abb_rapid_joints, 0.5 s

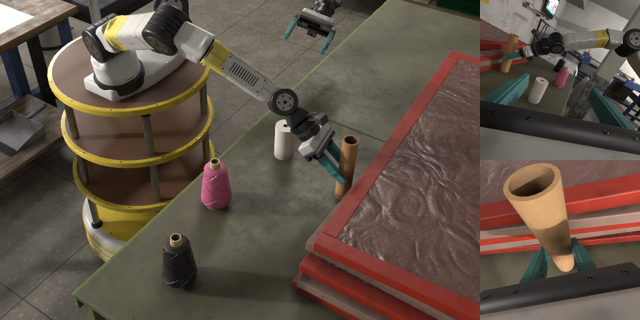R joints 13 56 23 72 107 -15 47, 921 -141 95, 74 9 -67, 11 -99 0, 40. L joints 40 39 13 99 63 87 54, 600 186 235, 21 -97 -7, -95 -22 23, 110. Camera 1331 -1234 1158, -42 61 -67, 82 57 0
T_ROB_R: MoveAbsJ [13.0,55.8,23.0,72.2,107.2,-14.6,47.2], vmax, fine, tool0;
T_ROB_R: g_MoveTo 40.1;
T_ROB_L: MoveAbsJ [40.4,38.8,12.7,98.9,62.8,87.0,54.0], vmax, fine, tool0;
T_ROB_L: g_MoveTo 110.0;

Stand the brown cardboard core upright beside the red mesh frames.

T_ROB_R: MoveAbsJ [12.4,56.2,21.8,72.3,106.2,-13.6,48.7], vmax, fine, tool0;
T_ROB_R: g_MoveTo 36.8;
